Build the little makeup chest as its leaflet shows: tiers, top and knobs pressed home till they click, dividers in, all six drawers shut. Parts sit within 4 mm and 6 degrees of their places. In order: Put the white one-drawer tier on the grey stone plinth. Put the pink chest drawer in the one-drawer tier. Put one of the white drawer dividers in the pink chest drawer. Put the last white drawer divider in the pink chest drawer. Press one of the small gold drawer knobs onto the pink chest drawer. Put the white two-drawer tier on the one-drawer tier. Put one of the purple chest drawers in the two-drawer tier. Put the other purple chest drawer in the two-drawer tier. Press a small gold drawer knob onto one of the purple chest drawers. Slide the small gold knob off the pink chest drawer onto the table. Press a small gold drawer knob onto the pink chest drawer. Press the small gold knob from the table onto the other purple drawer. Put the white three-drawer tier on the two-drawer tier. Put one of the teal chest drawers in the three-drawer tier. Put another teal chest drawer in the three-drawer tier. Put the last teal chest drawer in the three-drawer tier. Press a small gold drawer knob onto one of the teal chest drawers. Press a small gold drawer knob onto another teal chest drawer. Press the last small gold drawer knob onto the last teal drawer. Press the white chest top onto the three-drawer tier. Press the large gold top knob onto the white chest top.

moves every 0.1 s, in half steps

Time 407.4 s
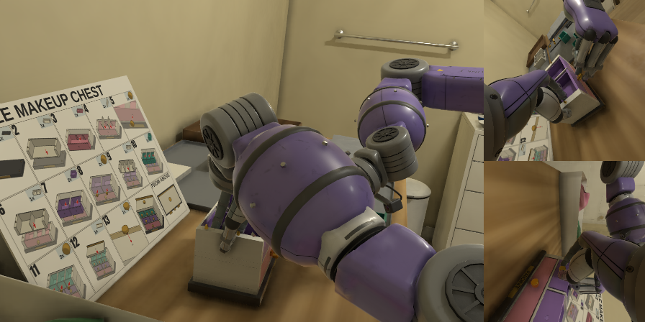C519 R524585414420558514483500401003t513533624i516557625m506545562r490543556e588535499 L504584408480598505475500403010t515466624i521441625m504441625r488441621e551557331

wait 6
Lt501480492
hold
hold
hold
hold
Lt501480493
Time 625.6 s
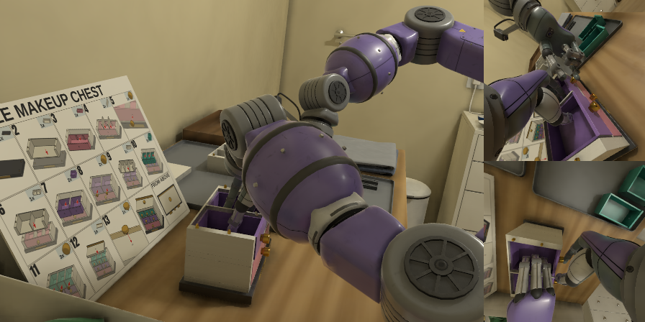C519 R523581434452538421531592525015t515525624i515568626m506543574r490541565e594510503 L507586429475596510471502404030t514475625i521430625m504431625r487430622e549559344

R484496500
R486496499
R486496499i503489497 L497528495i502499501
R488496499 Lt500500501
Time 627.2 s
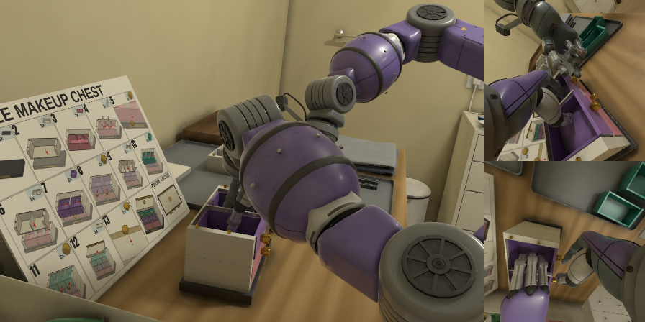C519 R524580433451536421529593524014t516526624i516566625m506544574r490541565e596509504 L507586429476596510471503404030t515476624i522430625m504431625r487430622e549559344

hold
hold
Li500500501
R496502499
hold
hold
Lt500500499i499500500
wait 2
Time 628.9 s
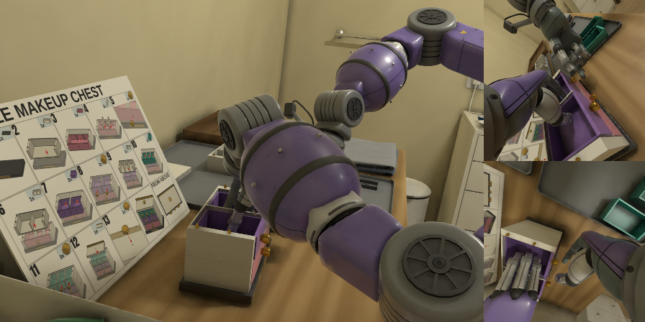C519 R527585435454532417513595529014t516526624i515567625m506544574r490541565e598511506 L507586429476596510470502405030t515475624i521430625m504431625r487430622e549559344

R499512506502492511500
R496510507500494508500
R492506506501496504500 Li501501501
R489504504 Lt500501500
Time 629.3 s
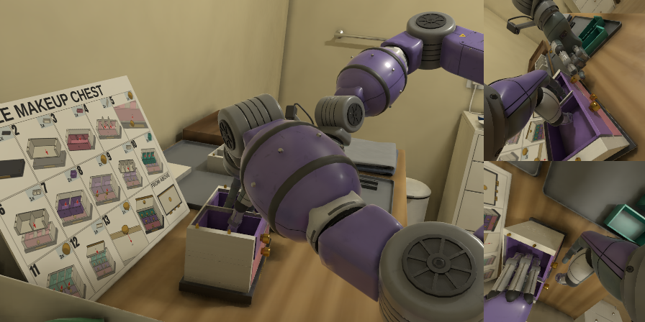C519 R526586436455530416506595531014t516526624i515567625m506544574r490541565e599513508 L507586429476596510470502405030t515475625i521431625m504431625r487430622e549559344

R485504503
R485502503
R485502503
R487504501
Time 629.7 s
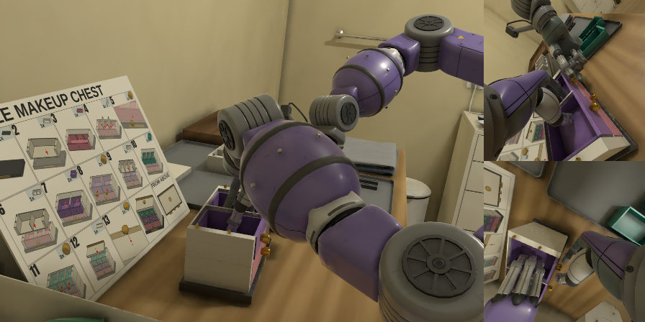C519 R524586436455530416507595531014t516526624i515567625m506544574r490541565e598514507 L507586429476596510470503405030t515476625i521431626m504431625r487430622e549559344

R489504502
R491502502
R493500503
Lt500499500
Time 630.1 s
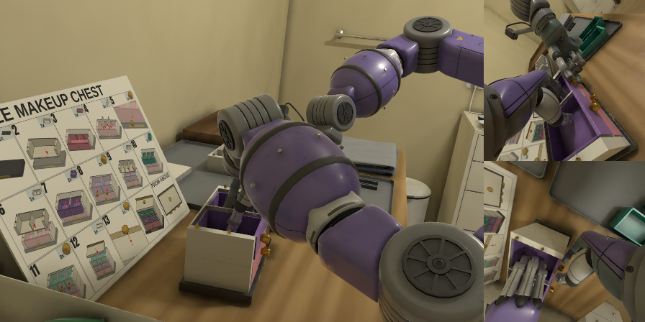C519 R523586437455530416507595531014t516526624i515567625m506544574r490541565e597515507 L507586429476596510470503405030t515476624i521431626m504431625r487430622e549559344

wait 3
Rt500505500i500496500 Li499500500
R498500500
Rt500505500i500495500 Lt501500500
Rt499504500i500495500
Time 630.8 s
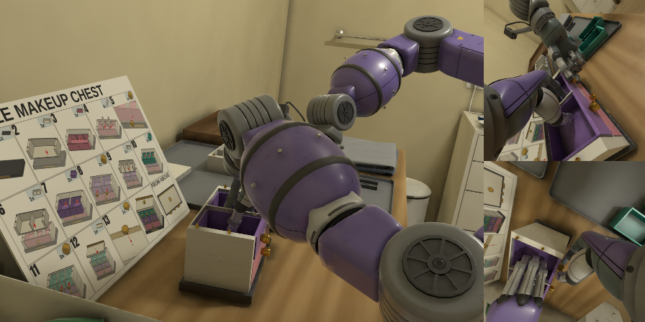C519 R523586436455530416507595531008t516530624i515563625m506543574r490541565e597515507 L507586429476596510470503405029t514475624i520430625m504431625r487430622e549559344

Rt499504500i500495500 Li501501501
Rt500504500i501495500 Lt501501500
Rt500502500i501495500 Lt501501500
Rt501505498i501495498 Lt501501500
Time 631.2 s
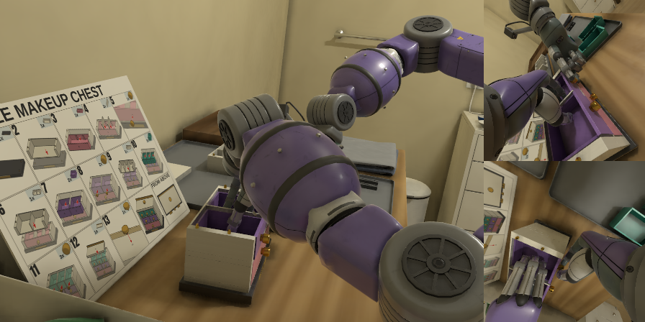C519 R523586437455530416507595531003t515533625i516559626m506543574r490541565e597515507 L507586429476596510470503405029t515476624i521431625m504431625r487430622e549559344

Rt501511496i501489496m500500497r500500498
Rt501516495i502485494r500500497
Rm500500497 Li501500500
Rm500500497r500500497 Lt500501500
Rt502515495m500500497r500500497
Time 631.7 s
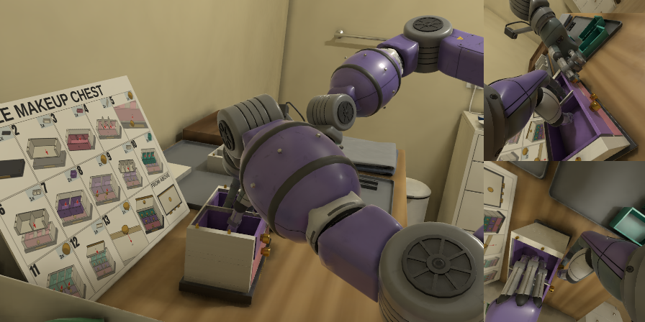C519 R523586436455530416507595531002t515534624i516558625m506544571r490541562e597515507 L507586429476596510471503404030t515475624i521431625m504431625r487430622e549559344

Rm500500497
Rm500500497r500501497 Li501500501
hold
Rm500500497r500501497
Lt499501501
R500502500m500500497r500501498
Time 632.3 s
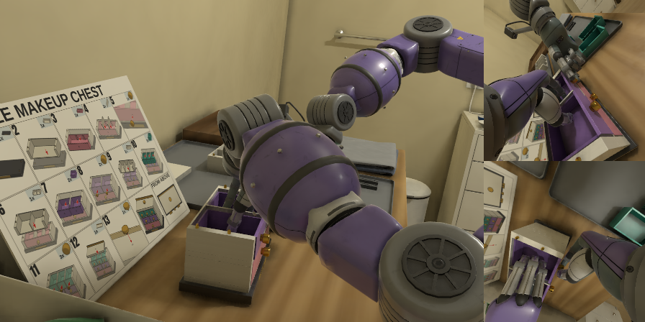C519 R523586436455530416507595531002t515534624i516558625m507544565r490542557e597515507 L507586429475596510471503404030t515476624i521431625m504431625r487430622e549559344

R502502500
R502502500 Li500500501
R502502499i503485494m500501499 Lt500501500
Re500490498
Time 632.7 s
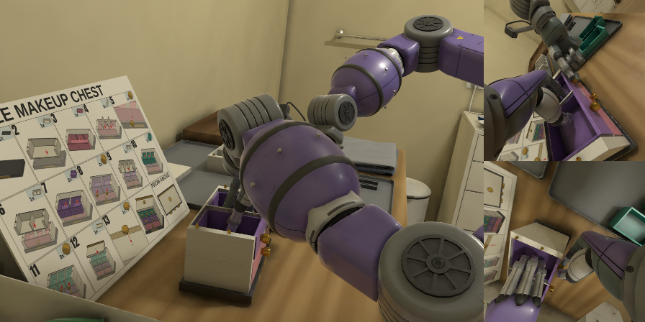C519 R523586436455530416507595531002t516535624i516558625m507544563r490543556e598515507 L507586429476596510471502404030t515476625i521431626m504431625r487430622e549559344

R502502499
hold
hold
Li501499500
hold
Lt501500499
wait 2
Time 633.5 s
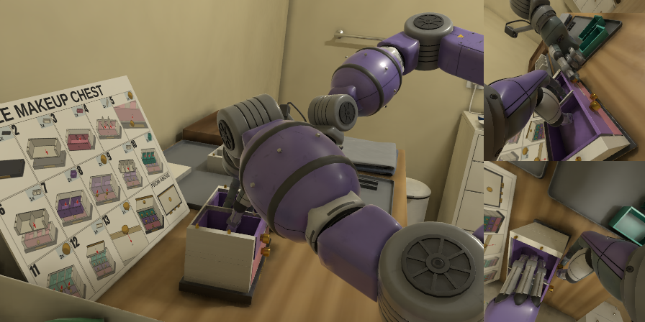C519 R523586436455530416507595531002t517534624i517558625m507545563r490543556e597514507 L507586429476596510470503404030t515476624i521431625m504431625r487430622e549559344

hold
R504502501 Li500499501
R506502499
Lt500500501i500500502
R498502500
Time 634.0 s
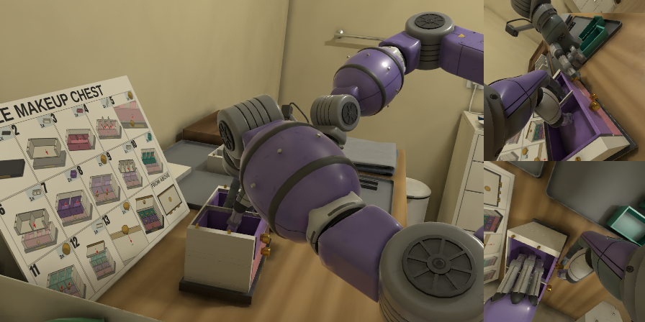C519 R525586436455530416507595531002t516535624i517558625m507545563r490543556e598513507 L507586429476596510470503404030t515476624i521431625m504431625r487430622e549559344

R498502500
Li501499501
hold
hold
Li501498500
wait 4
